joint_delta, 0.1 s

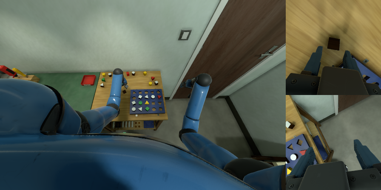R joints 0 17 113 0 -104 0, 586 -214 1030, 43 0 -90, 0 -100 0, 94. L joints 15 22 74 0 -96 31, 555 340 845, 0 0 -100, 71 -70 0, 51. Torso joints 728. Base. Camera 94 17 1636, 48 13 -87, 25 -97 0

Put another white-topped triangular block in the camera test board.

L500500483500517496500 B500500500
